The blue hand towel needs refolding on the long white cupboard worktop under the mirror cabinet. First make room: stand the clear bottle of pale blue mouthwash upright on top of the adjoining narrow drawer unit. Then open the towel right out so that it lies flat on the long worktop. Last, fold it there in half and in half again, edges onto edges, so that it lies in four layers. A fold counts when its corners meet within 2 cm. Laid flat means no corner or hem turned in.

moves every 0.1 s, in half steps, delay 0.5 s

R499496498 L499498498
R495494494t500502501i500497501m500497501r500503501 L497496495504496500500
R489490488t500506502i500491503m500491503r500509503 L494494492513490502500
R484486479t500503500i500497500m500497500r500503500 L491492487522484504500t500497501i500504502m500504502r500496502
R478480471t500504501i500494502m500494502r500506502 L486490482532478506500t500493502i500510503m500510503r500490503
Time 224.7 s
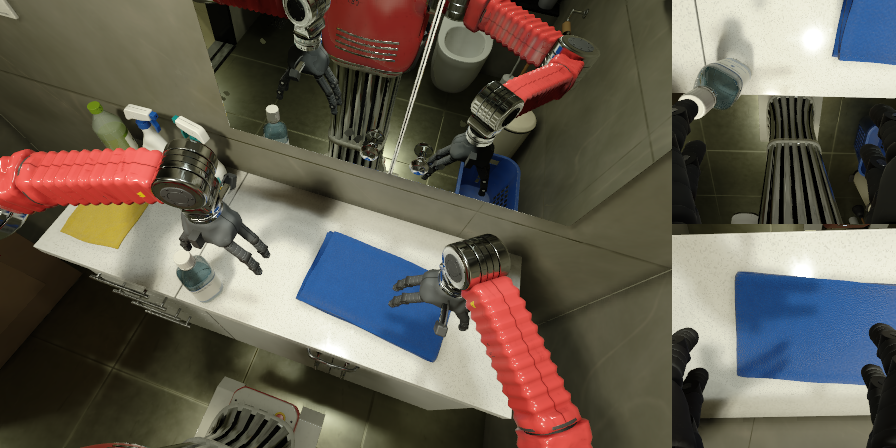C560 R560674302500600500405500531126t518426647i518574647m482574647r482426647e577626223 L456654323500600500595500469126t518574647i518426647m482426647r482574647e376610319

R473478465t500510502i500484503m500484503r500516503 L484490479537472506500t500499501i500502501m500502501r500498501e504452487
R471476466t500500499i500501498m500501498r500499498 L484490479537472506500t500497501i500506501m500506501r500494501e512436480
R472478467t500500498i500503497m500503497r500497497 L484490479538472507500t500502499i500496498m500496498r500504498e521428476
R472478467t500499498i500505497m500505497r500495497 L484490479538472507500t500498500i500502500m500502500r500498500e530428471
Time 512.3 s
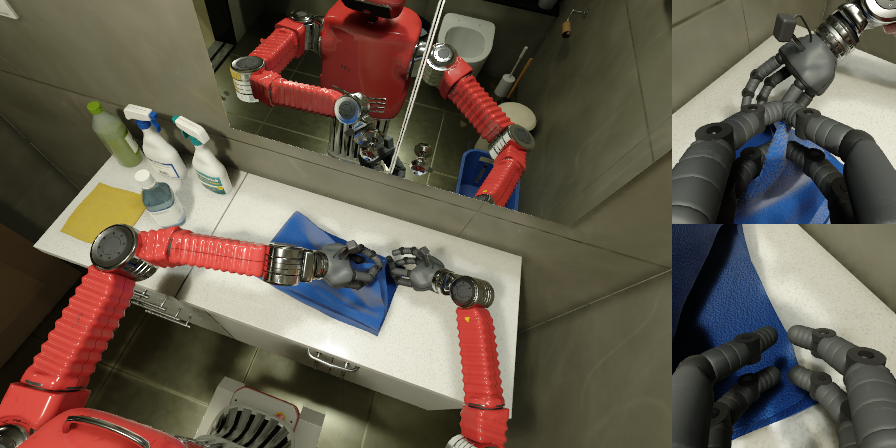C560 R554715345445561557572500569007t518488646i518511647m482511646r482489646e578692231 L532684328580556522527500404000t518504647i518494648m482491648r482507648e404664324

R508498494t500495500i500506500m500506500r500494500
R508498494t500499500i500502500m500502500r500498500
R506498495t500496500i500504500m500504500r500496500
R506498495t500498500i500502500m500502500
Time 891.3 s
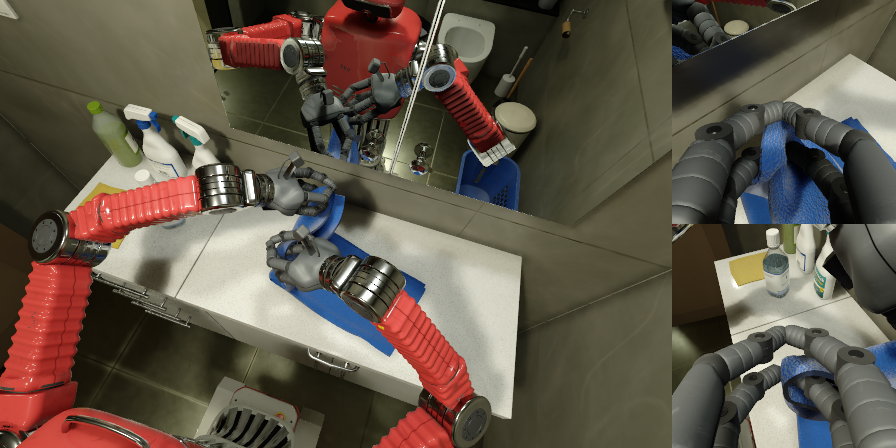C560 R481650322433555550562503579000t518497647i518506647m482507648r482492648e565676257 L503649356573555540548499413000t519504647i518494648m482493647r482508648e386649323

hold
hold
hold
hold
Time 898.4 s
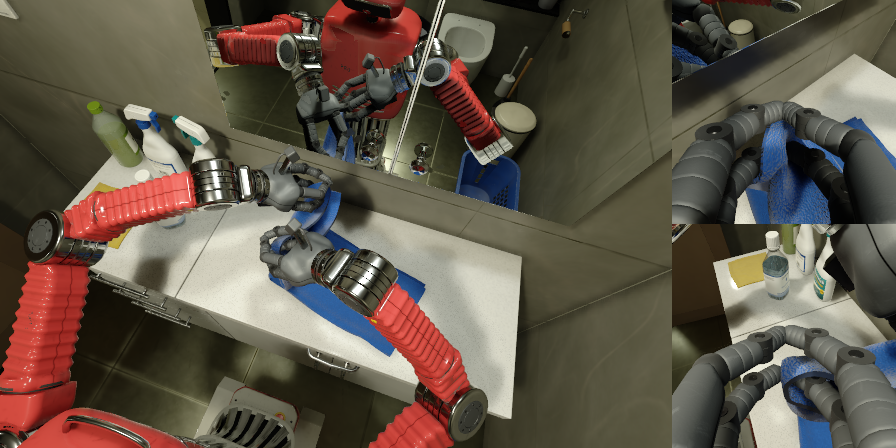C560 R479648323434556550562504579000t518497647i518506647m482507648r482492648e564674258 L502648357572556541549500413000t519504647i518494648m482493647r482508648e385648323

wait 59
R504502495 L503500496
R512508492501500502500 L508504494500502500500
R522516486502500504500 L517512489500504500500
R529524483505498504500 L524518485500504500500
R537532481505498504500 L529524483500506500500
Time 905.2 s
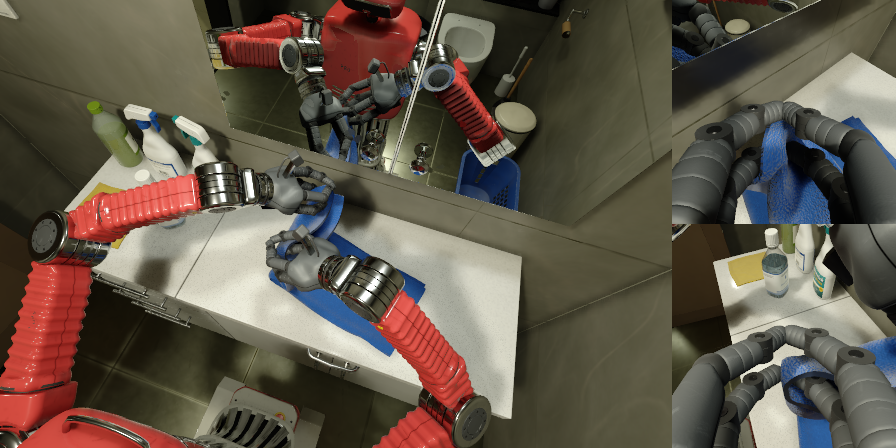C560 R483651321433554550562504579000t518497647i518506647m482507648r482492648e566676256 L504651356573556539548500412000t519504647i518494648m482493647r482508648e386649323

R543540475505498504500 L533530481500508500500
R543542475504498507500 L534532478502508499500
R542542476504498507500 L534532478502508499500
R542544476505498506500 L534536478499508498500
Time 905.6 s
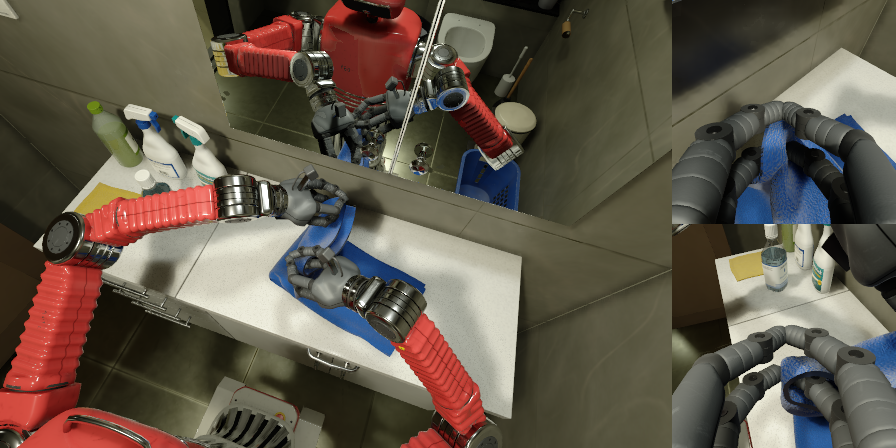C560 R492660317430549551560504580000t518497647i518506647m482507648r482492648e573686245 L511657352575556535543500410000t519504647i518494648m482493647r482508648e390652324

R541544474505496506500 L532534479499508498500
R541544474504496507500 L532534479500508500500e521514498
R541542474504498507500 L534534478500508500500
R541544474505498506500 L533534476500508500500
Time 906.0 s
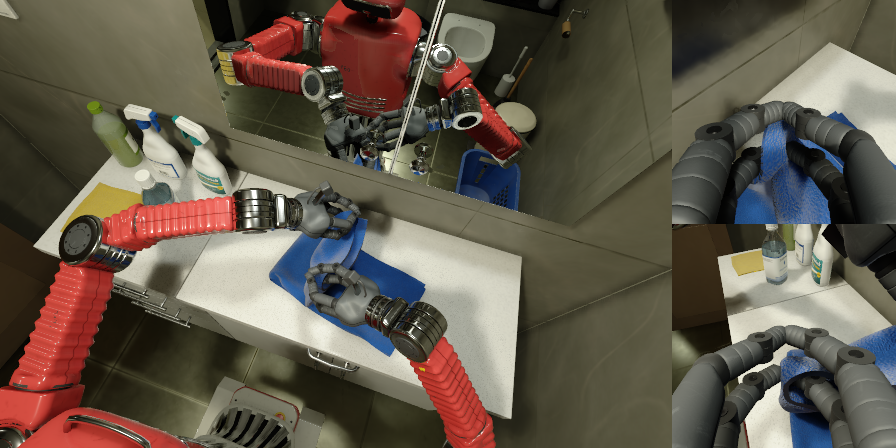C560 R501669312427545552559504581000t518497647i518506647m482507648r482492648e578694231 L519664348577556531538500407000t519504647i518494648m482493647r482508648e395656324

R539544475505498506500 L529534478500508500500
R538540478504498507500 L527530479
R537538476504498507500 L526530477500504500500
R535536477505498506500 L525526478
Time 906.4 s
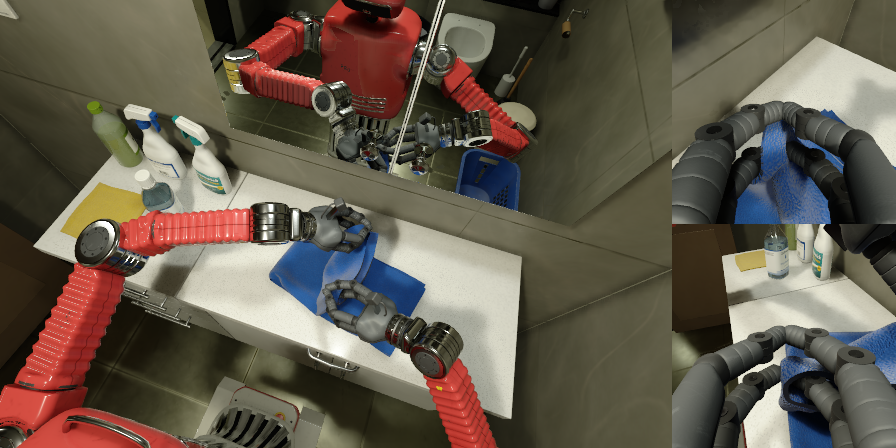C560 R510678307424539552557504582000t518497647i518506647m482507648r482492648e580700215 L526672344579556526532500405000t519504647i518494648m482493647r482508648e400660324

R535540477505498504500 L524526481
R534538478503498505500 L521526480
R534536478503498505500 L519526481
R532536479503498505500e492516471 L519526481
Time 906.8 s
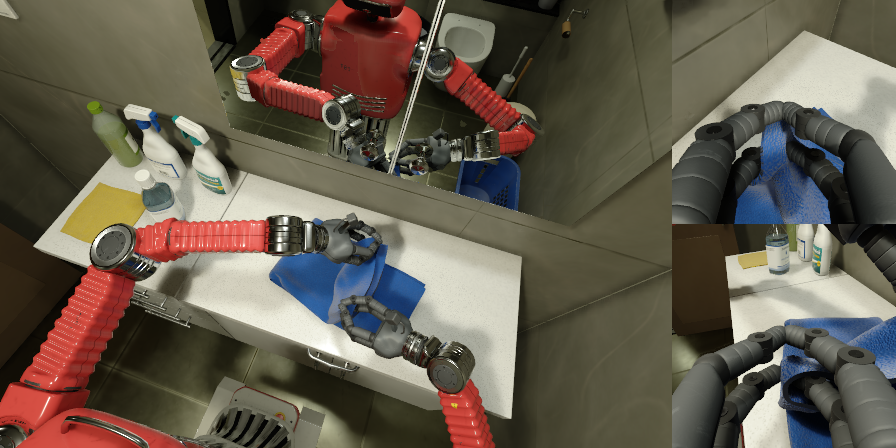C560 R517687303422534552556504583000t518497647i518506647m482507648r482492648e581702200 L532679340580556523528499404000t519504647i518494648m482493647r482508648e405663324

R532536479503496505500e491520473 L521526480
R530534480503498505500 L519522481
R528532481 L518518482
R525530483502498504500 L516520483
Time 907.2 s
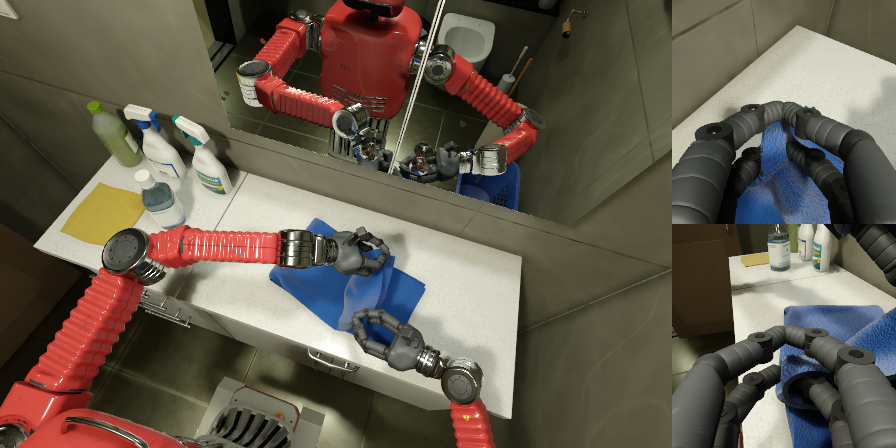C560 R526696298419528552555504583000t518497647i518506647m482507648r482492648e579703190 L537686336580556522527499404000t519504647i518494648m482493647r482508648e409666323

R525530483502498504500 L516520483
R523528484502500504500 L514518484
R523528484e483532489 L513516482
R521526484501500502500e479542495 L512516485
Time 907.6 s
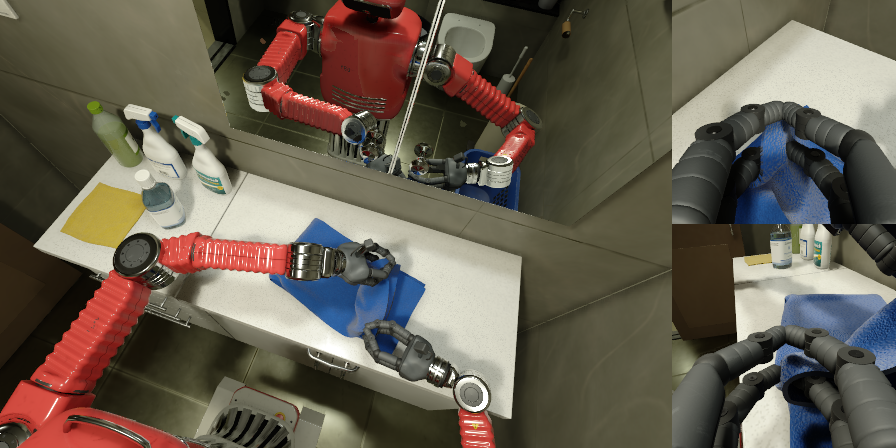C560 R533704294418524552554504584000t518497647i518506647m482507648r482492648e577708184 L542692332580556522527499404000t519504647i518494648m482493647r482508648e413669322

R519524488e482534496 L511514487
R515518490501500502500e488520495 L510510488
R509510491e494508497 L506504490
R503504494e496504497 L503502496
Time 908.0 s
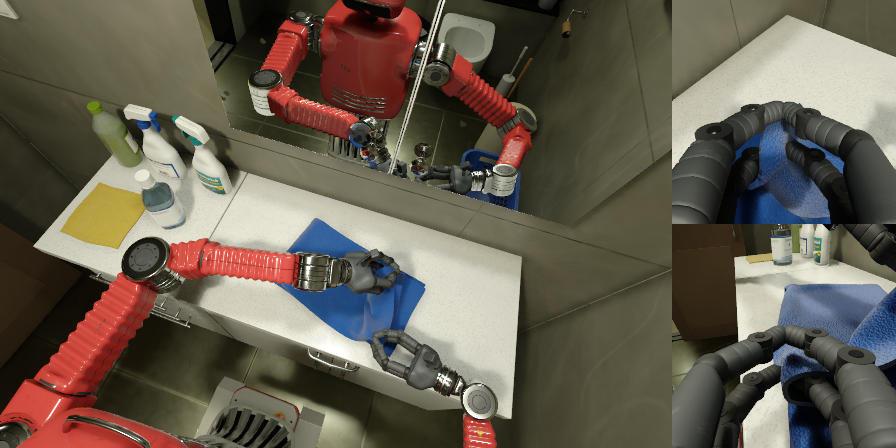C560 R538711290417521552554504584000t518497647i518506647m482507648r482492648e574713181 L545696329580556522527499404000t519504647i518494648m482493647r482508648e416672321

R501500497e499500498 L500500500
hold
hold
hold
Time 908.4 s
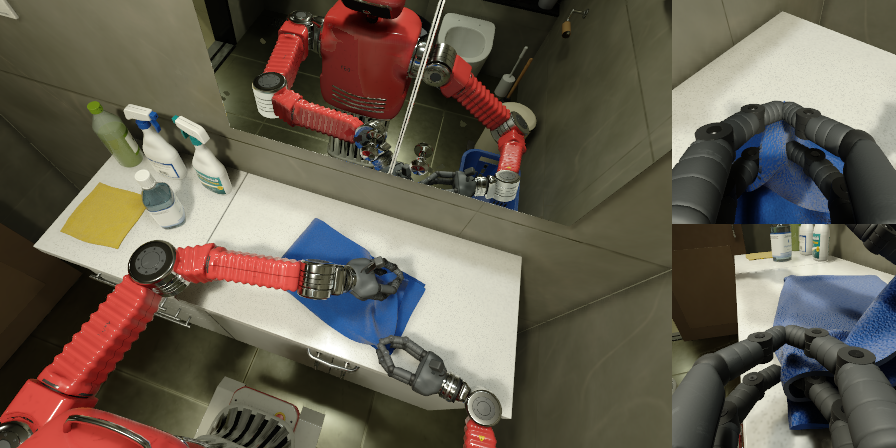C560 R542716288417519552554504584000t518497647i518506647m482507648r482492648e571720180 L548700326580556522527499404000t519504647i518494648m482493647r482508648e419673320

L499496498
hold
hold
hold
hold
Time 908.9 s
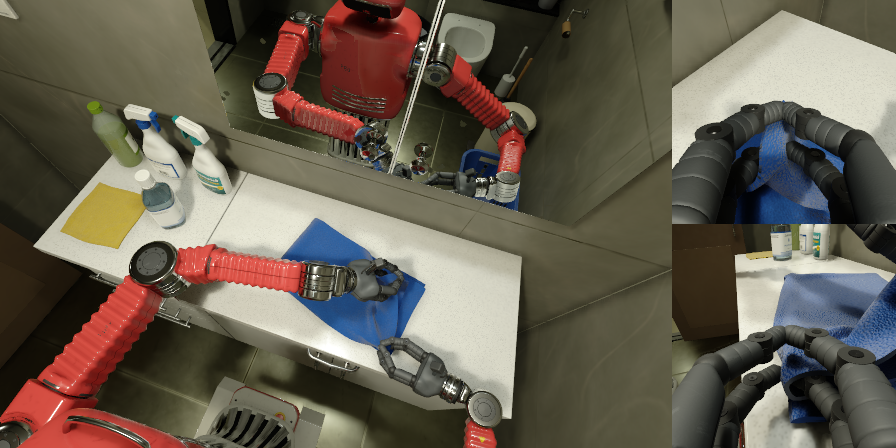C560 R542716288417519552554504584000t518497647i518506647m482507648r482492648e570720179 L548700326580556522527499404000t519504647i518494648m482493647r482508648e419674319

hold
hold
hold
hold
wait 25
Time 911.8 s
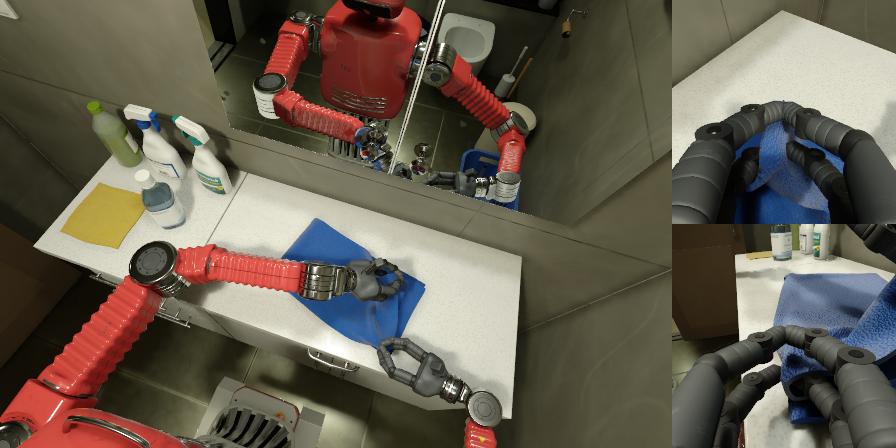C560 R542716288417519552554504584000t518497647i518506647m482507648r482492648e570720179 L548700326580556522527499404000t519504647i518494648m482493647r482508648e419674319

hold
hold
hold
hold
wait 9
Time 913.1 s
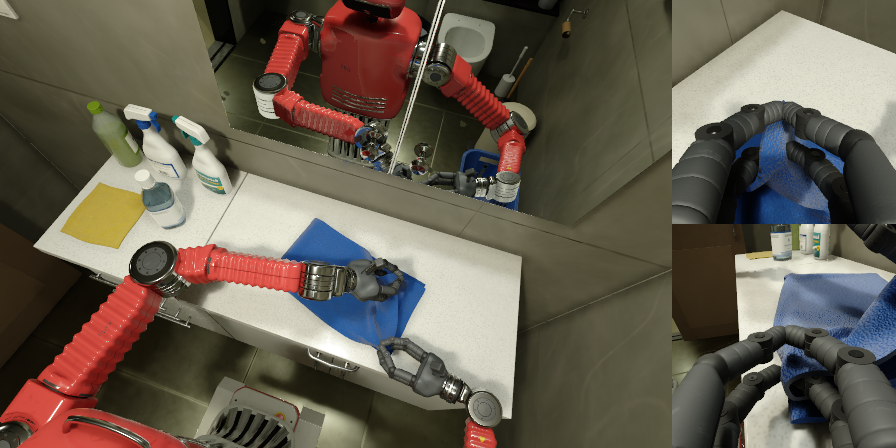C560 R542716288417519552554504584000t518497647i518506647m482507648r482492648e570720179 L548700326580556522527499404000t519504647i518494648m482493647r482508648e419674319

hold
hold
hold
hold
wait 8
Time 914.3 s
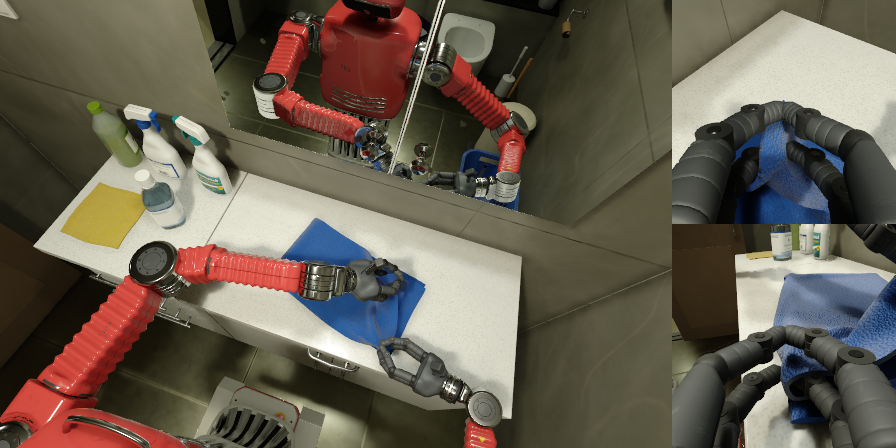C560 R542716288417519552554504584000t518497647i518506647m482507648r482492648e570720179 L548700326580556522527499404000t519504647i518494648m482493647r482508648e419674319

hold
hold
hold
hold
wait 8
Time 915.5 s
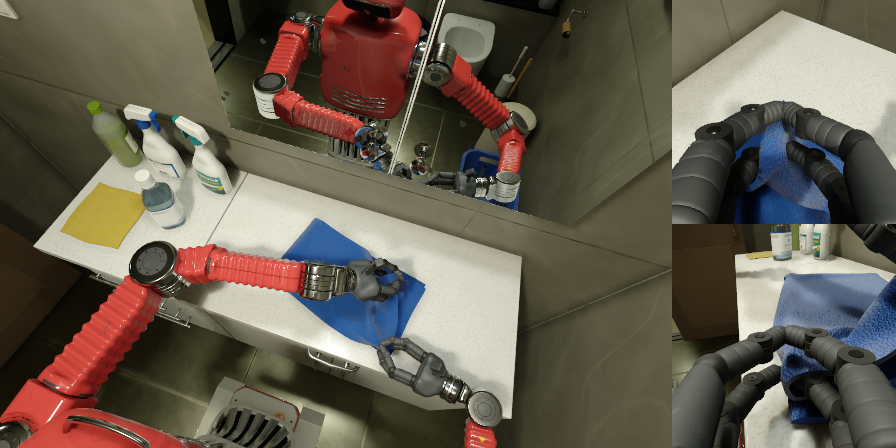C560 R542716288417519552554504584000t518497647i518506647m482507648r482492648e570720179 L548700326580556522527499404000t519504647i518494648m482493647r482508648e419674319

hold
hold
hold
hold
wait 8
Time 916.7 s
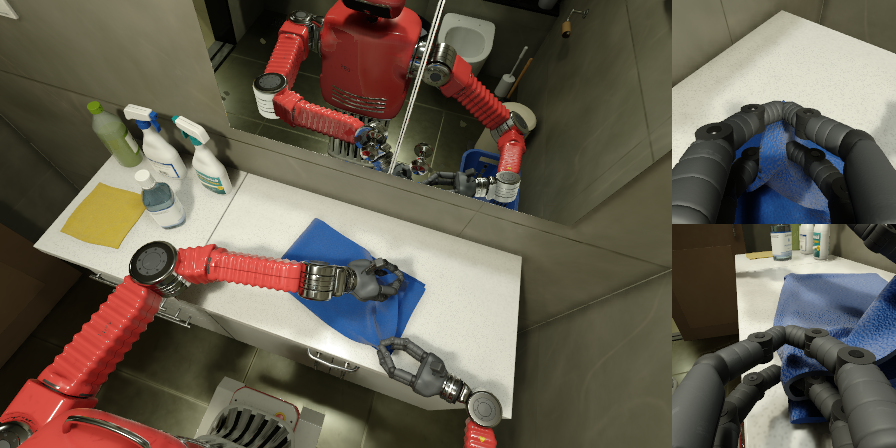C560 R542716288417519552554504584000t518497647i518506647m482507648r482492648e570720179 L548700326580556522527499404000t519504647i518494648m482493647r482508648e419674319

hold
hold
hold
hold
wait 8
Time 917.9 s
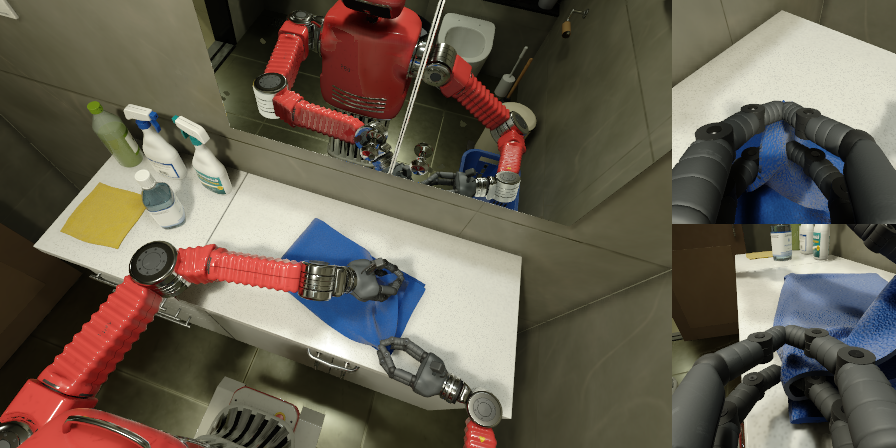C560 R542716288417519552554504584000t518497647i518506647m482507648r482492648e570720179 L548700326580556522527499404000t519504647i518494648m482493647r482508648e419674319

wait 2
R503498496
R504500495e491518505
R505500493e487524505
R503500494t500525484m500460473r500541472e488522502
R501500493t500518489i500471482m500469481r500532481e493510499
R497500495t500508496i500485493m500484492r500517492e496506497
R496498493t500496500i500501499m500500498r500501498e497502495
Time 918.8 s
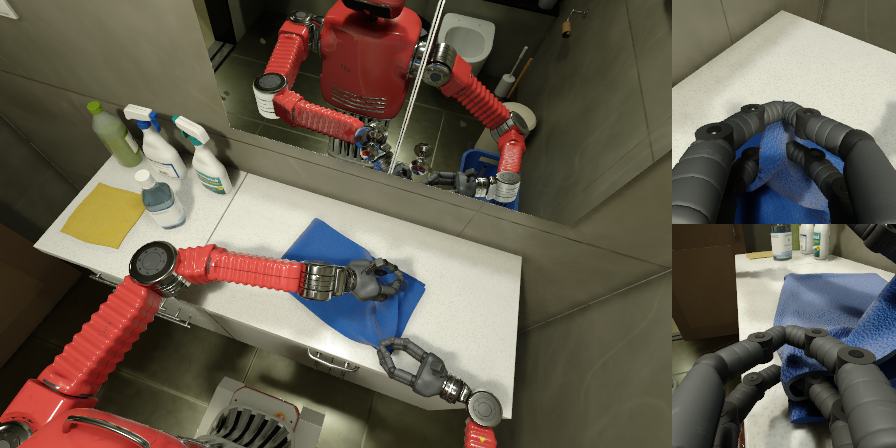C560 R542716288417519552554504584000t518497647i518506647m482507648r482492648e570720179 L548700326580556522527499404000t519504647i518494648m482493647r482508648e419674319

Rt500499500i500499499m500498499r500503498e498502496
R497496495t500497500i500503499m500501498r500500498
Rt500494500i500505500m500504499r500496498
Rt500491499i500508499m500508498r500492497
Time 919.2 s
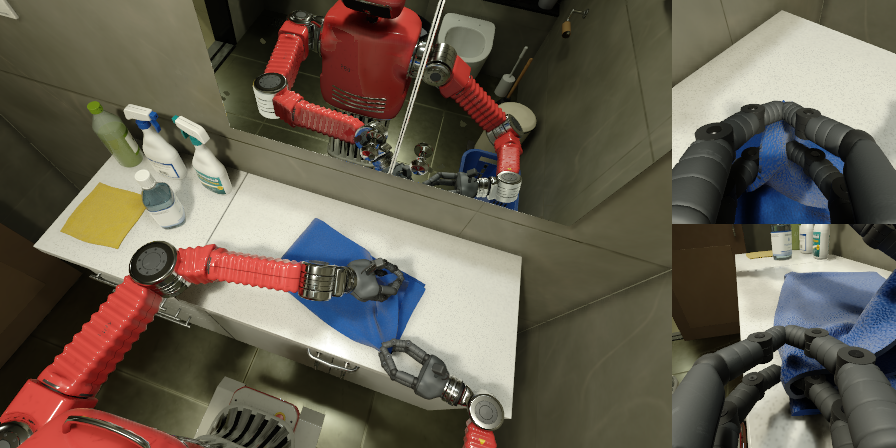C560 R544717287417519552554504584000t518497647i518506648m482507648r482492648e568724180 L548700326580556522527499404000t519504647i518494648m482493647r482508648e419674319

Rt500491500i500509500m500511499r500490499
Rm500507500r500493501
Rm500503500r500497501
Rt500499500m500499501r500500501
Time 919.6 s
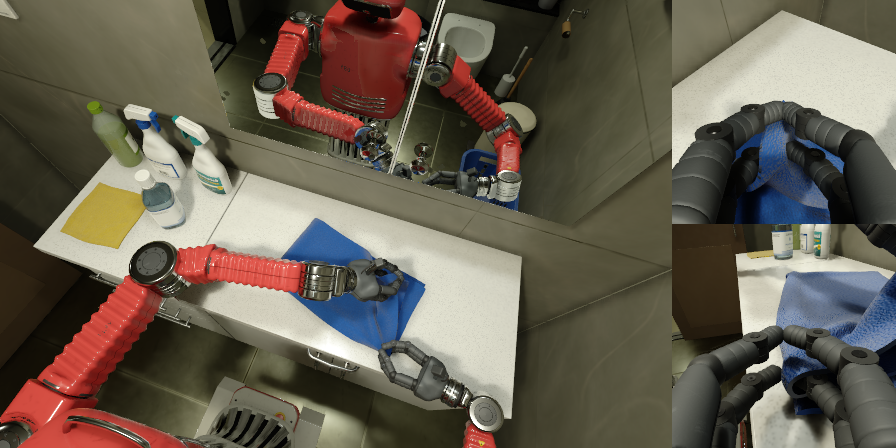C560 R543717286417519552554504584000t518493647i518507647m482509648r482491648e568724179 L548700326580556522527499404000t519504647i518494648m482493647r482508648e419674319

Rt500498500i500502500m500500501r500499501
R501498497t500497500i500503500m500501501r500498501
R504498495t500499500i500501500m500501500r500499500
R510498493t500498500i500503500m500503500r500497500
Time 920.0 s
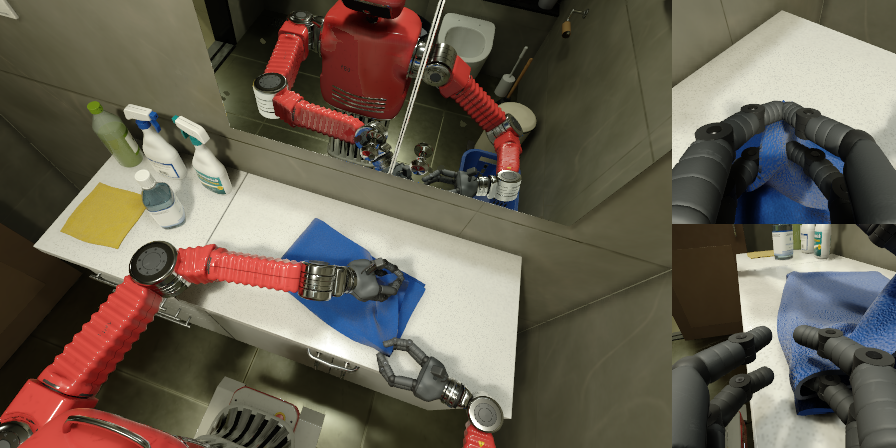C560 R543717286417519552554504584017t518483647i518516647m482518646r482482646e567724179 L548700326580556522527499404000t519504647i518494648m482493647r482508648e419674319

R516496492t500499500i500501500m500501500r500499500
R523496488t500497500i500503500m500503500r500497500
R527496486t500499500i500501500m500501500r500499500
R530496489t500498500i500502500m500502500r500498500
R530492498t500499500
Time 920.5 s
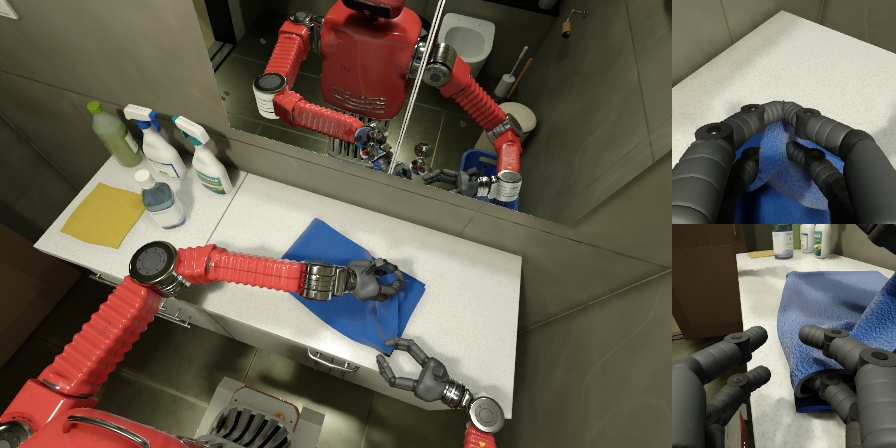C560 R544717285417519552554504584023t518480647i518519647m482519647r482481647e567724179 L548700326580556522527499404000t519504647i518494648m482493647r482508648e419674319

R534488518502498499500t500497500i500503500m500503500r500497500
R536486535501496497500t500499500i500501500m500501500r500499500
R537484550500496496500t500497500i500503500m500503500r500497500
R539482558500496496500t500499500i500501500m500501500r500499500
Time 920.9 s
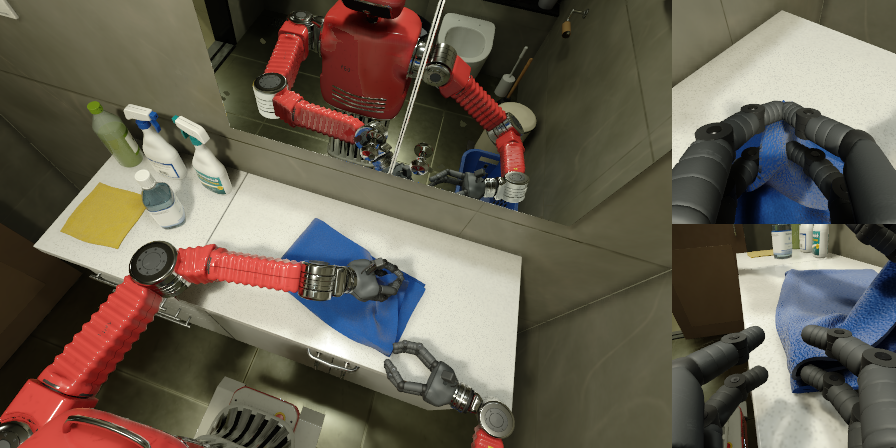C560 R549717283417519552554504584028t518478647i518522647m482522647r482478647e568724178 L548700326580556522527499404000t519504647i518494648m482493647r482508648e419674319

R541480562t500497500i500504500m500504500r500496500
R540480560500498496500t500500499i500501500m500501500r500499500
R540480560502498495500t500497500i500504500m500504500r500496500
R538480559502498495500t500499500i500501500m500501500r500500499
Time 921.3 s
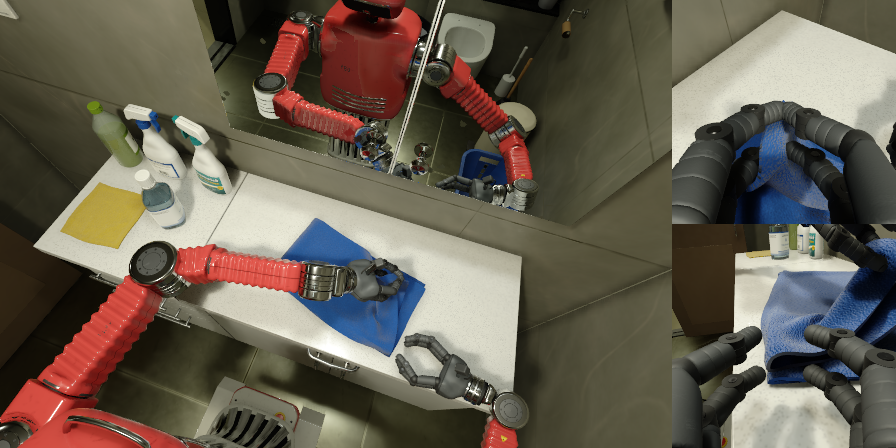C560 R556715288416520550552503585032t518476647i518524647m482524647r482476647e571721184 L548700326580556522527499404000t519504647i518494648m482493647r482508648e419674319

R534482552501498497500t500496500i500504499m500504499r500496499
R528482546501498497500
R517488527r500497500
R506492512499500498500i500501500m500501500
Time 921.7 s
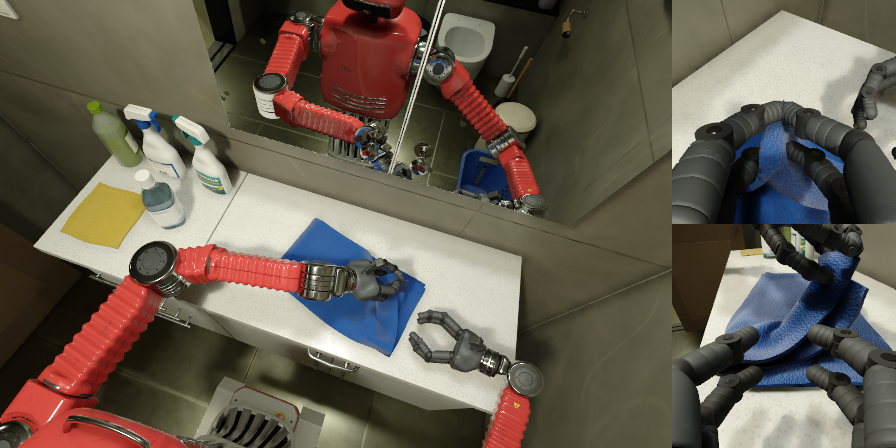C560 R565712301415522548549502587036t518474646i518526647m482526647r482474647e575718201 L548700326580556522527499404000t519504647i518494648m482493647r482508648e419674319

hold
hold
hold
hold
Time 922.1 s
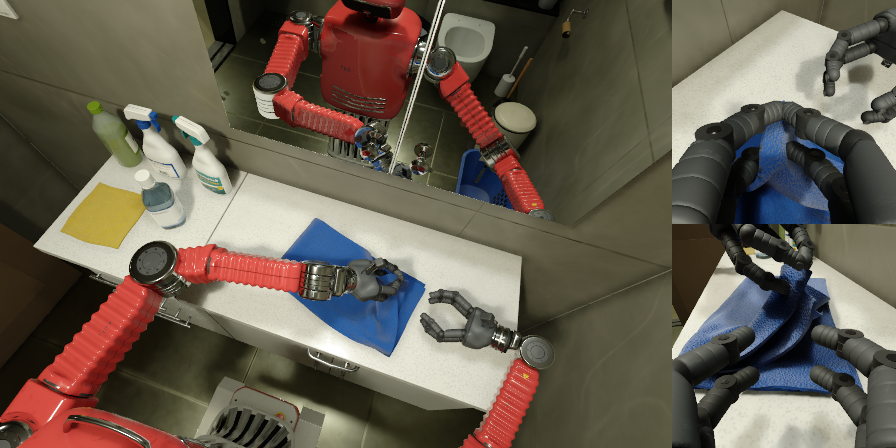C560 R572709312414523546547500588044t518470647i518530646m482530646r482470646e575714219 L548700326580556522527499404000t519504647i518494648m482493647r482508648e419674319

hold
hold
hold
hold
hold
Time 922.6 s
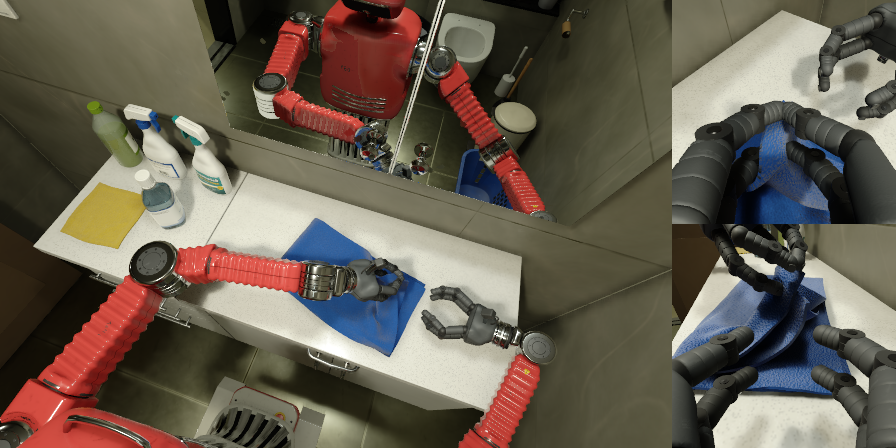C560 R572709312414524546547500588045t518470646i518530646m482530646r482470646e575713221 L548700326580556522527499404000t519504647i518494648m482493647r482508648e419674319

hold
hold
hold
hold
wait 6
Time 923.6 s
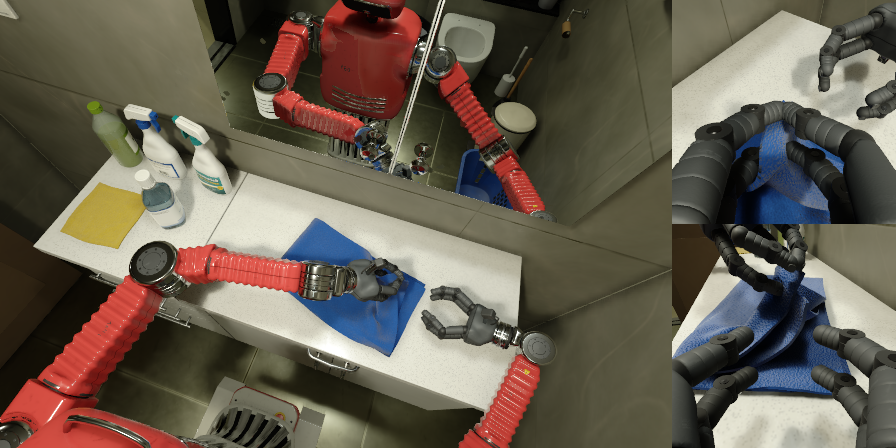C560 R572709312415524546547500588045t518470646i518530646m482530646r482470646e575713221 L548700326580556522527499404000t519504647i518494648m482493647r482508648e419674319

hold
hold
hold
hold
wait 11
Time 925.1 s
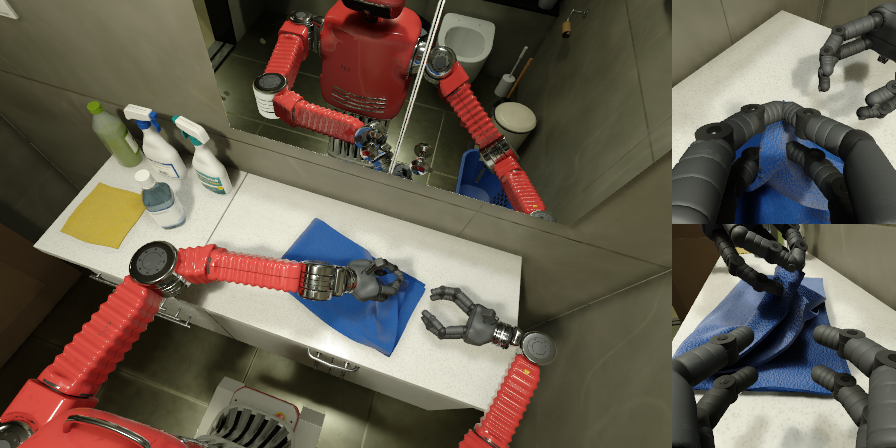C560 R572709312415524546547500588045t518470646i518530646m482530646r482470646e575713221 L548700326580556522527499404000t519504647i518494648m482493647r482508648e419674319

hold
hold
hold
hold
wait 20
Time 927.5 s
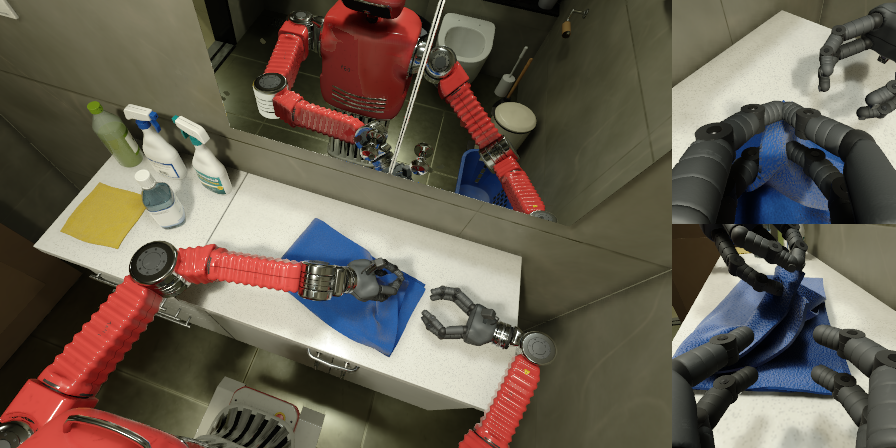C560 R572709312415524546547500588045t518470646i518530646m482530646r482470646e575713221 L548700326580556522527499404000t519504647i518494648m482493647r482508648e419674319

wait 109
R497496504495500503500t500501500i500499500m500499500r500501500
R496496509488502506500t500504499i500494499m500494499r500506499
R491496518479504511500t500501500i500499500m500499500r500501500
R489496522472504515500t500504500i500497500m500497500r500503500
R486494525468504517500t500502500i500497500m500497500r500503500
R485494528466504517500t500509498i500486497m500486497r500514497
R485496528466504517500t500501500i500499500m500499500r500501500
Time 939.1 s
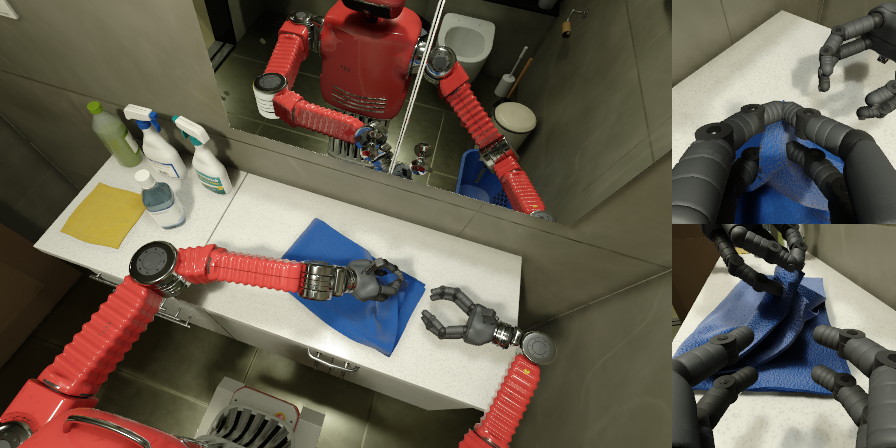C560 R572708313414524546548502588044t518470646i518530646m482530646r482470646e575712222 L548700326580556522527499404000t519504647i518494648m482493647r482508648e419674319

R487496527466506517500t500503501i500498501m500498501r500502501
R487496527466506517500t500502502i500500502m500500502r500500502
R486494525469504518500t500504501i500497501m500497501r500503501
R487494523473504517500t500502500i500498500m500498500r500502500
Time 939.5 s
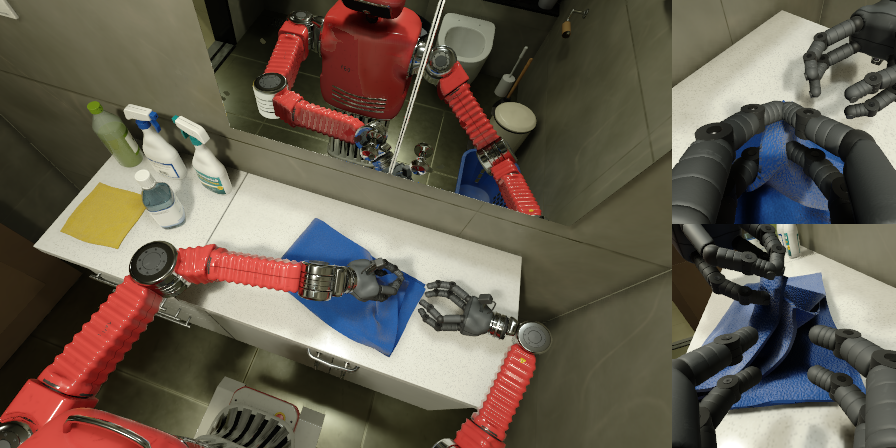C560 R570708317413524543548524584037t518474646i518526646m482527646r482474646e574711227 L548700326580556522527499404000t519504647i518494648m482493647r482508648e419674319

R490496516477504512500t500508498i500490497m500490497r500511497
R496496509486502507500t500502500i500499500m500499500r500502500
Rt500504499i500495499m500495499r500505499
Rt500498500i500502501m500502501r500497501
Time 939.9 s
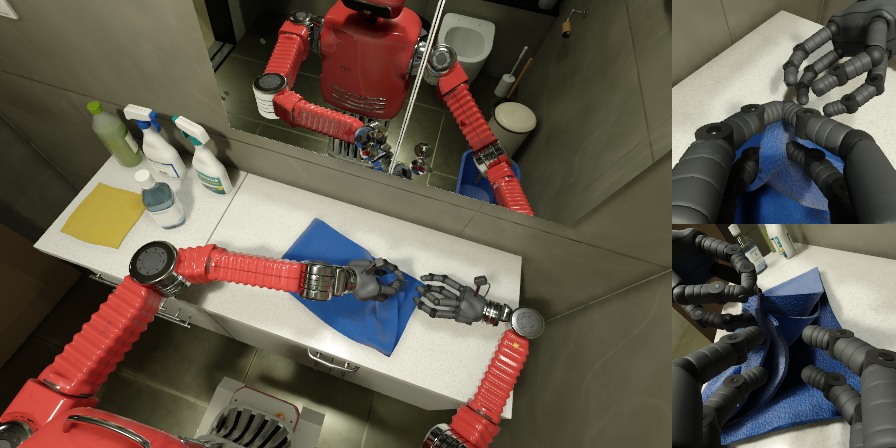C560 R567708323411523540546550573028t518478647i518522646m482522646r482478647e572709234 L548700326580556522527499404000t519504647i518494648m482493647r482508648e419674319

R499496498t500498500
Ri500502501m500502501
hold
hold
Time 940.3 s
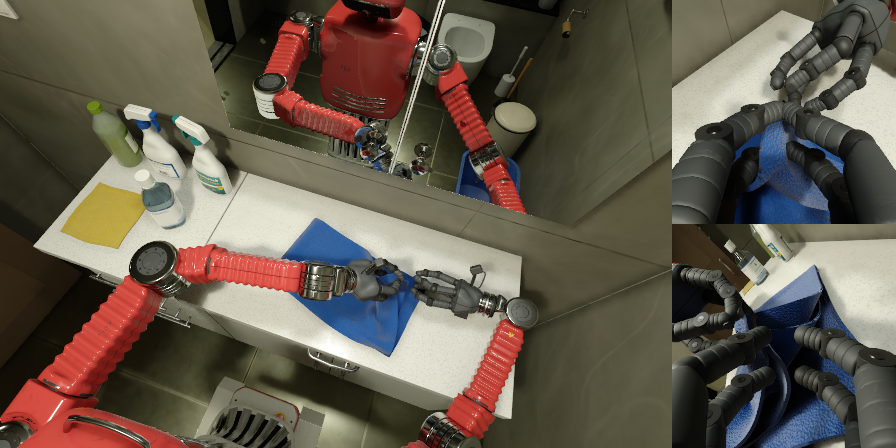C560 R565707327410521539542565563015t518484646i518515645m482515645r482486645e571707239 L548700326580556522527499404000t519504647i518494648m482493647r482508648e419674319

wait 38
R495498498
R488498499
R482500500
R478502500t500501500
R479502502t500502500i500495499m500495499r500504499
R480500501t500501500i500499500m500499500r500501500
